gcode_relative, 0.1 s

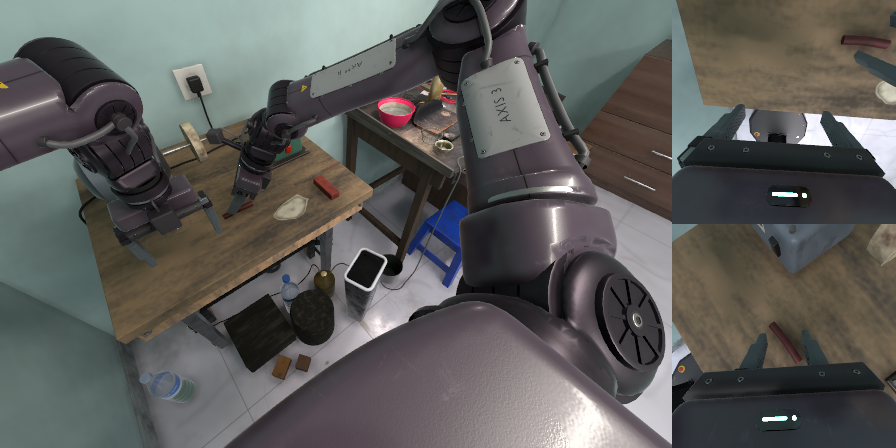R 618 -140 42, 30 47 -83, 85 -53 0, 49. L 512 -10 98, 0 0 -100, 0 -100 0, 110. Camera 116 -49 497, 50 -40 -77, -62 -78 0

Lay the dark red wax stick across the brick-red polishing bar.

T1 G91 G1 X0.0 Y-0.3 Z-6.7
